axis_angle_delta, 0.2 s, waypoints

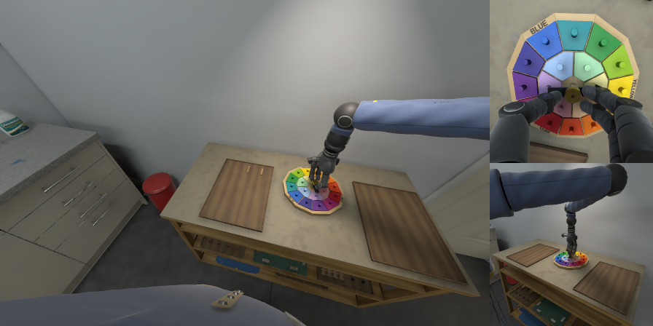R 738 -128 78, -1 0 -100, 96 29 -1, 33, tips 0 -28 176, 15 28 178, -15 27 177. Base. Camera 134 23 713, 66 25 -70, 35 -94 0

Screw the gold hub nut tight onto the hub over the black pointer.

position: 0.0 0.5 0.3; rotation: 0.01 0.00 1.00 12.0; gripper: 3.3; thumb: 0.0 0.0 0.0; index: 0.0 0.0 0.0; middle: 0.0 0.1 0.1
